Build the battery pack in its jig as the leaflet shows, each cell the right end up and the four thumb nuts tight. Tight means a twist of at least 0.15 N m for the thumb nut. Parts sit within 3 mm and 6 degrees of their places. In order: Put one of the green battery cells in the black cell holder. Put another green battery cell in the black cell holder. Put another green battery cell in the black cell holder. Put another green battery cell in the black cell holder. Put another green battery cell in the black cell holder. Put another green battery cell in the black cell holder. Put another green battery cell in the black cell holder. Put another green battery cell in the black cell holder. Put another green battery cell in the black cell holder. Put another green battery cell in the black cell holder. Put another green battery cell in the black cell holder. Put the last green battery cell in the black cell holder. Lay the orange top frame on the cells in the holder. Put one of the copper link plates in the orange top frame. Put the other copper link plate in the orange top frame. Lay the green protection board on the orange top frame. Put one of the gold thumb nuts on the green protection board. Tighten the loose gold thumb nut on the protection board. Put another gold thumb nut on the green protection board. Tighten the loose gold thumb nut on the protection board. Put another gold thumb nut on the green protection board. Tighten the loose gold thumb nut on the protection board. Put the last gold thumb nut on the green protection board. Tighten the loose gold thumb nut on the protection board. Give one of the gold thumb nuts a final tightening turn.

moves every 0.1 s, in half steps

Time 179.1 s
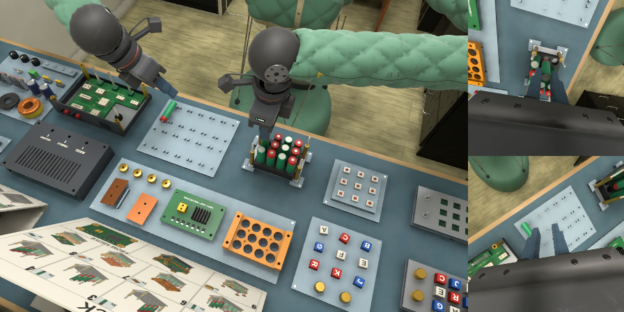C559 R459647387543590509570473434023e369606490 L514649357500600500537500593017e640601369

R485524510489480528500 L501516502
R486526509491480527500 L501510504
R486526509489480528500 L503508501
R488526509488482526500 L503504501
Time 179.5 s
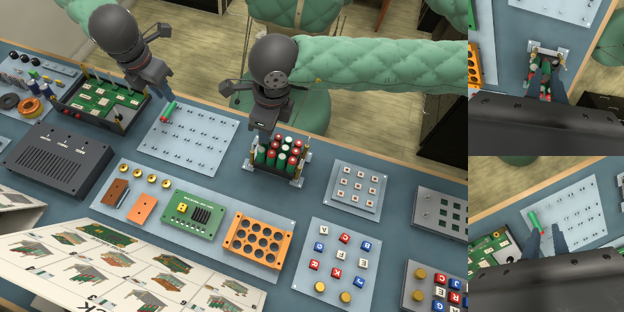C559 R455653389524597507583483447023e370604488 L514651357500600500537500593017e640603369

R488524509489482523500e508490488 L501504502
R488526507491482522500 L501502502
R489526506491484522500
R491524504491484522500
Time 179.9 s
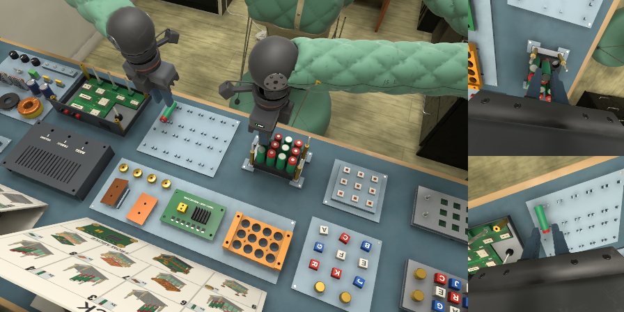C559 R453659390508600502591494458023e371601488 L514652357500600500537500593017e640604369

R493522505492486518500
R497522503495492510500
R500522504 L501498502
R501522504
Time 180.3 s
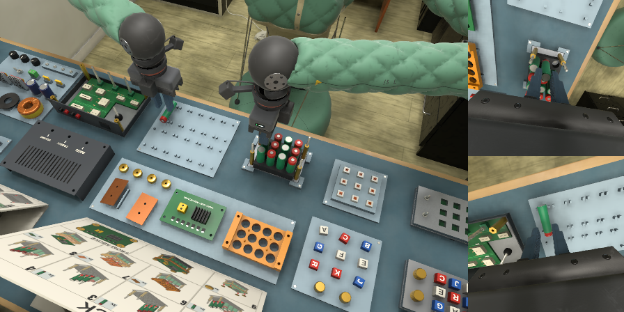C559 R452664390501600499593498463023e371602487 L514652358500600500537500593017e640604369

R501520502
R502518499
R502516499
R503516501
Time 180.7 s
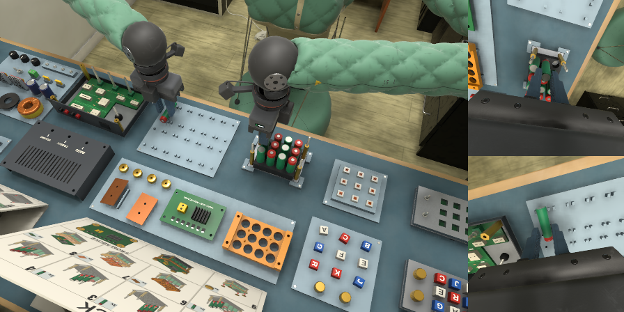C559 R452668390501600499593498463023e371604487 L514652358500600500537500593017e640604369

R501514502
R501512502
R501508502
R501504502
